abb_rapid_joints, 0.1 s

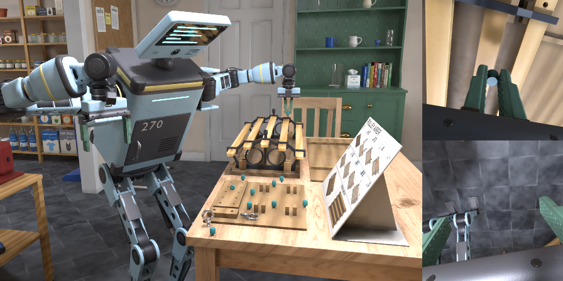R joints 138 76 -85 119 -76 107 -134, 401 -380 1007, 0 0 -100, 0 -100 0, 110. L joints 117 122 -79 88 92 -98 -88, 159 743 937, 0 -1 -100, 81 59 0, 15. Torso joints 355. Base. Camera 1349 -829 1250, -73 64 -23, 66 75 -2
T_ROB_R: MoveAbsJ [137.5,76.2,-84.7,119.5,-75.5,106.6,-134.5], vmax, fine, tool0;
T_ROB_R: g_MoveTo 110.0;
T_ROB_L: MoveAbsJ [116.8,122.0,-78.9,87.8,92.2,-97.9,-87.7], vmax, fine, tool0;
T_ROB_L: g_MoveTo 14.6;
Set_torso [354.6];
Set_base [0.0,0.0,0.0];

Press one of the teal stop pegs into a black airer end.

T_ROB_R: MoveAbsJ [137.1,76.3,-85.0,119.6,-75.8,106.2,-134.5], vmax, fine, tool0;
T_ROB_L: MoveAbsJ [116.7,121.4,-79.1,76.5,90.1,-97.9,-98.6], vmax, fine, tool0;
T_ROB_L: g_MoveTo 0.3;
Set_torso [357.8];
Set_base [-0.2,0.2,0.0];
